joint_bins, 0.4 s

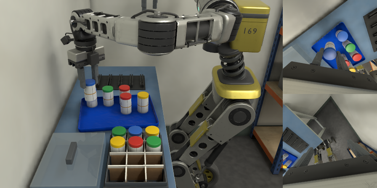R joints 110 73 -82 120 -70 110 -109, 331 -304 267, 0 0 -100, -34 -94 0, 110. L joints 99 55 -100 95 95 -87 4, 470 284 133, 0 0 -100, -59 -81 0, 39. Torso joints 378. Base. Camera 191 1054 533, 11 -87 -48, -99 -13 1

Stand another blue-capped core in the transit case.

128 128 128 128 128 128 128 255 138 158 135 141 131 111 112 79 128 128 128 128
